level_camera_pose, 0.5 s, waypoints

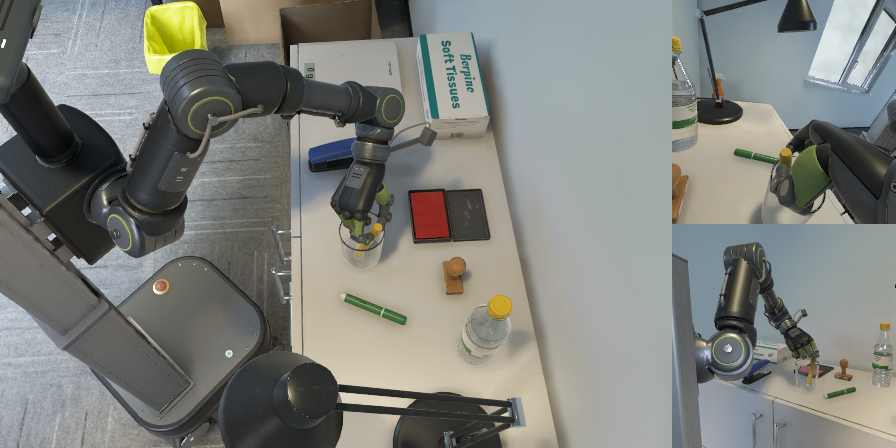R 39 889 459, 27 88 -40, -64 -14 -76, 7, tips 19 34 97, 21 65 97, 7 50 64, -12 47 57, -25 45 53. Camera 1793, -3 88 48, 100 3 0
R510722365527588460436486424007t500500500i500500500m500500500r500500500l500500500

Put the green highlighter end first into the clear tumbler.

R510718364527588460436486424021t500491500i499510501m500500505r500501503l499500503
